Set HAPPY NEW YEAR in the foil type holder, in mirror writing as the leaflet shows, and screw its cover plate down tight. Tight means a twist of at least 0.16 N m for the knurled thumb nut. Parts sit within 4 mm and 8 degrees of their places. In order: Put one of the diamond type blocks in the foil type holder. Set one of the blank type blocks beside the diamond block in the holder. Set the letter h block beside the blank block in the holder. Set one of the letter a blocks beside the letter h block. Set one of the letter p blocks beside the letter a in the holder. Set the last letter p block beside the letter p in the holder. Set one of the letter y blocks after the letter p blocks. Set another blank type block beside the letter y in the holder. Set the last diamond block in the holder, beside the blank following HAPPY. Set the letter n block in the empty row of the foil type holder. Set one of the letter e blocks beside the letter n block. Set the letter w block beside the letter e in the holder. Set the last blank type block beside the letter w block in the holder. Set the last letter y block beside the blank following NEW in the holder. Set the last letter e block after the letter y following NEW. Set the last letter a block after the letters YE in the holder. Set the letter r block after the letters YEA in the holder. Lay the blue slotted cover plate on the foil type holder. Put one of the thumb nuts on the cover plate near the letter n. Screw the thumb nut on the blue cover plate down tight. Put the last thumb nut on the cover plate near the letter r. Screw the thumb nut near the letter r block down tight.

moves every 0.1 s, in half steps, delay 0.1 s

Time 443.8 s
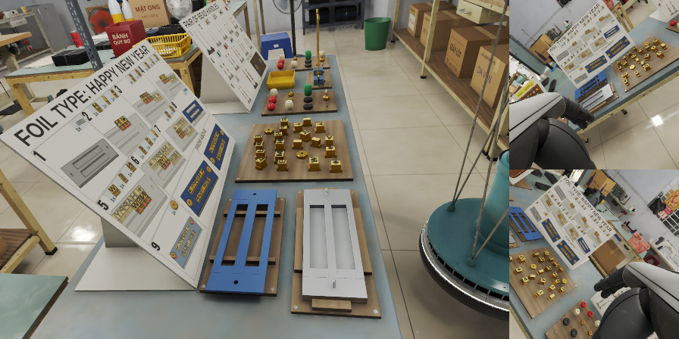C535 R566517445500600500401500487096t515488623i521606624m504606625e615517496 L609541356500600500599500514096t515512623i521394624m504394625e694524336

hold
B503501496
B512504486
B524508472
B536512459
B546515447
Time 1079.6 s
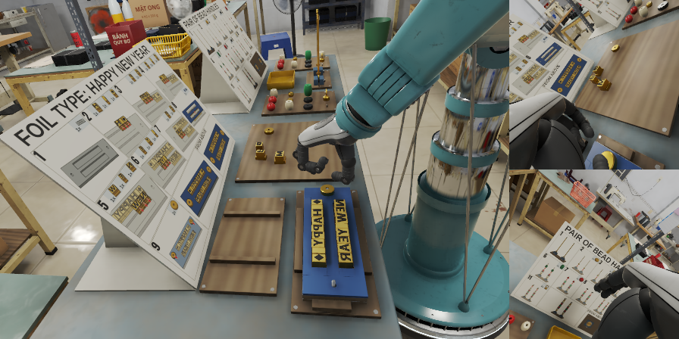C535 R521517487500600500407500537096t515488623i521606624m504606625e588517508 L522586361500600499580500441016t517475606i517432607m506457574e558482305

L484496545t500501500i500499500
L483498552
L481500558
L481496558
L480494560
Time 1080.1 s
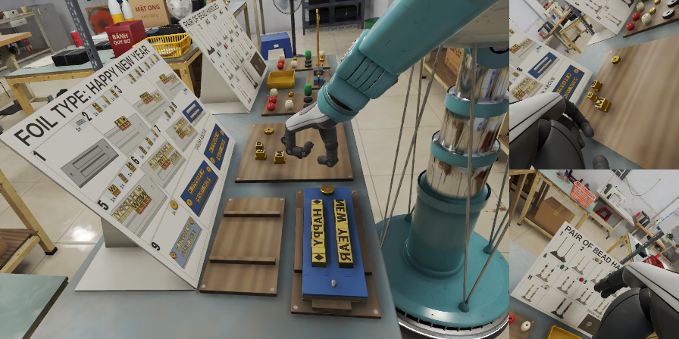C535 R521517487500600500407500537096t515488623i521606624m504606625e588517508 L517586375500600499580500441017t517476606i517431607m506457574e555490309

L479494562
L478496563i499499500
L479494562
L480496560
L478498559e475526536
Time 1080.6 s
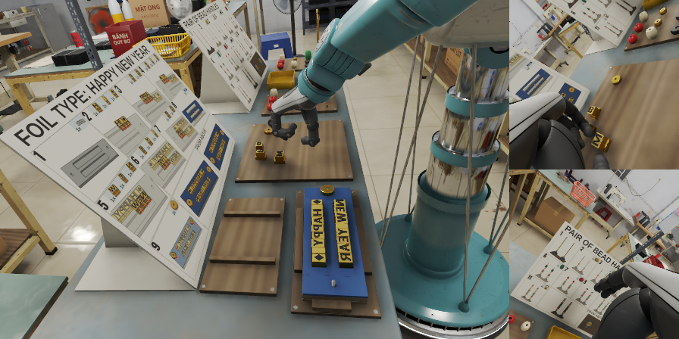C535 R521517487500600500407500537096t515488623i521606624m504606625e588517508 L512584390500600499580499441017t518476606i517430607m506457574e551497316

L478500559t499501500e474526541
L477502560e476528542
L480504560
L479504562
L477504560i500499500
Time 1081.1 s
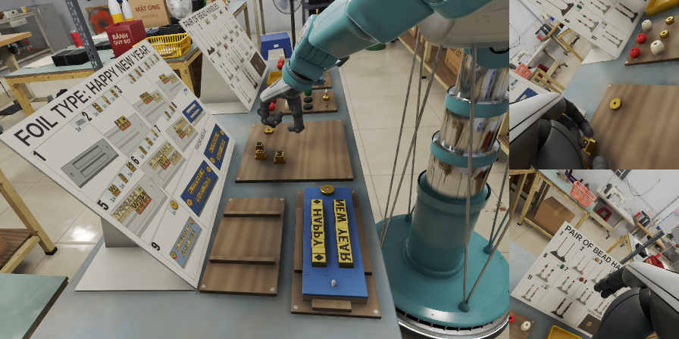C535 R521517487500600500407500537096t515488623i521606624m504606625e588517508 L506585406500600499580499440018t517477606i517430607m506457574e544505327

L475502556502498501500
L478502553
L480504550
L485508544t500501500
L488508533
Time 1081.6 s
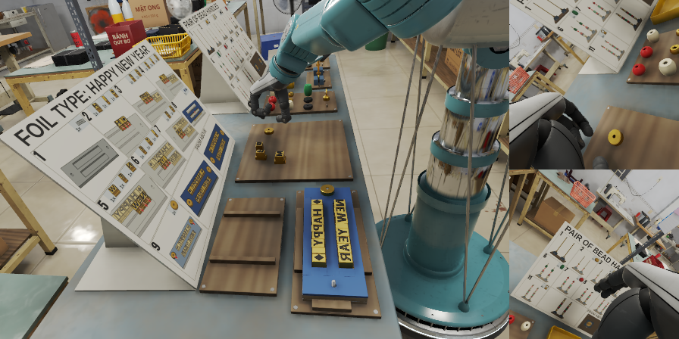C535 R521517487500600500407500537096t515488623i521606624m504606625e588517508 L501586421500600500581500441019t517477606i517429607m506457574e540511340

L492508524
L494506518
L496504512
hold
hold
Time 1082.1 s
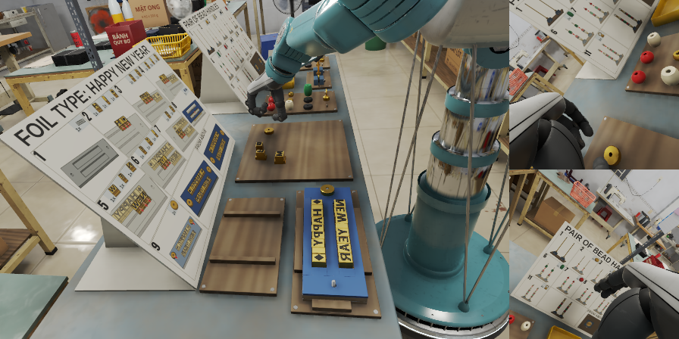C535 R521517487500600500407500537096t515488623i521606624m504606625e588517508 L499588426500600500581500441020t517477606i517429607m506457574e539513346

L498500499
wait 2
L500502500
L501504498
L501508498
L500510500
L500514500
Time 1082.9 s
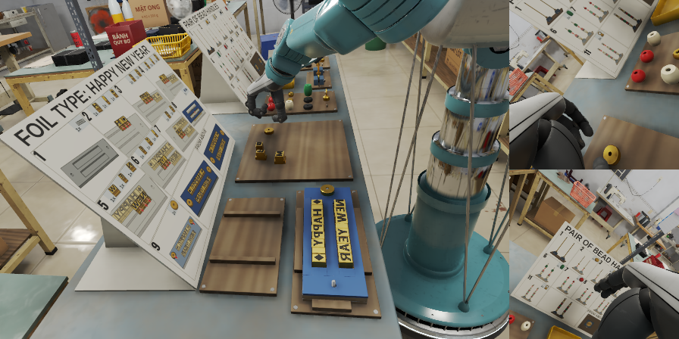C535 R521517487500600500407500537096t515488623i521606624m504606625e588517508 L499589426500600500581500441020t517477606i517429607m506457574e539514346

L500518500
L500520500
L500520500
L500518500
L500514500
